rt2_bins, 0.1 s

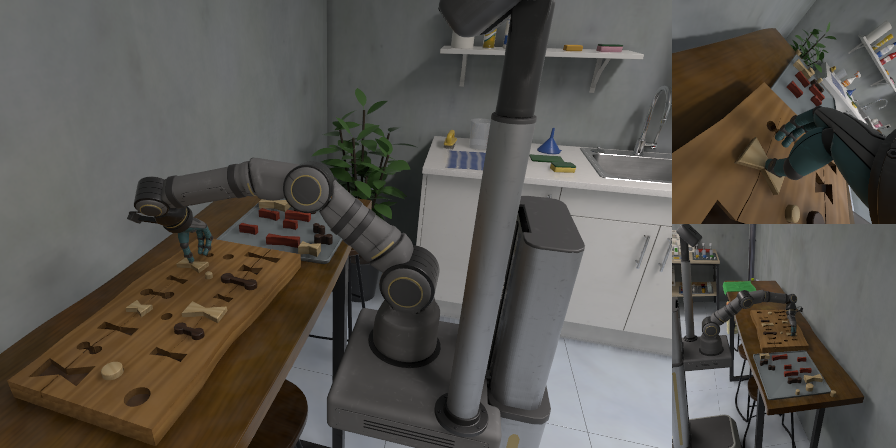R 563 -45 60, 0 0 -100, -15 -99 0, 27, tips 12 19 104, 20 59 105, 5 59 105. Base. Camera 1 746 580, 24 -87 -43, -96 -27 1

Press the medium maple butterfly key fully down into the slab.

0 128 128 128 128 128 128 166 128 128 128 128 128 128 128 128 128 128 128 128
